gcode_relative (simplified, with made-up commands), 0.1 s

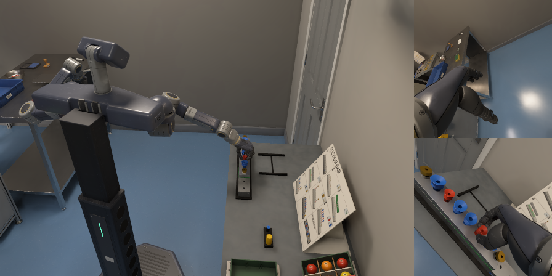R 449 -480 942, 1 -2 -100, 55 -84 2, 14, tips 15 31 124, 24 59 126, 6 61 125, -10 43 56, -22 41 51. L 426 451 1184, 0 -1 -100, -82 -57 0, 96, tips 15 12 123, 21 -106 124, 4 -106 125, -13 -107 122, -28 -104 102. Base. Camera -927 -802 2023, 77 30 -56, 35 -94 -2

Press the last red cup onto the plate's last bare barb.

T1 G91 G1 X-0.1 Y0.0 Z-2.0 A0.0 B0.0 C0.0 S0.4
T1 M100 (thumb) 1.0 9.0 -6.0
T1 M100 (index) 0.0 -4.1 -3.0
T1 M100 (middle) 0.0 -4.1 -3.0
